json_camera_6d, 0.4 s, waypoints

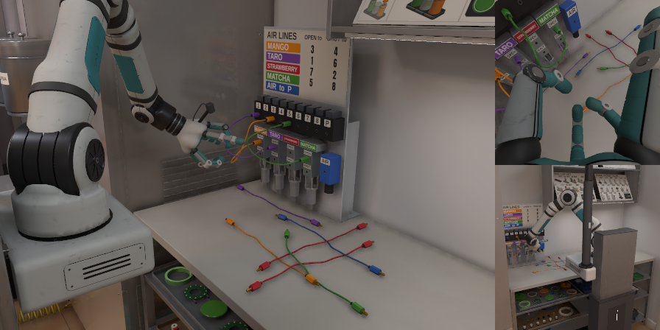R -61 -27 1252, 81 50 31, -49 86 -13, 30, tips 0 -26 132, 113 -37 129, 12 17 132, -13 17 132, -112 -37 129. Base. Camera 594, 0 -95 -32
{"arm": {"position": [-0.061, -0.027, 1.252], "rotation": [0.331, 0.047, -0.943, -0.490, 0.862, -0.129], "gripper": 0.030, "thumb": [0.000, -0.026, 0.132], "index": [0.113, -0.037, 0.129], "middle": [0.012, 0.017, 0.132], "ring": [-0.013, 0.017, 0.132], "little": [-0.112, -0.037, 0.129]}, "base": [0.000, 0.000, 0.000]}

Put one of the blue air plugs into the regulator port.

{"arm": {"position": [-0.059, 0.004, 1.268], "rotation": [-0.052, 0.342, -0.938, -0.701, 0.657, 0.279], "gripper": 0.027, "thumb": [0.000, -0.022, 0.132], "index": [0.113, -0.037, 0.129], "middle": [0.012, 0.017, 0.132], "ring": [-0.012, 0.017, 0.132], "little": [-0.113, -0.037, 0.129]}, "base": [0.000, 0.000, 0.000]}
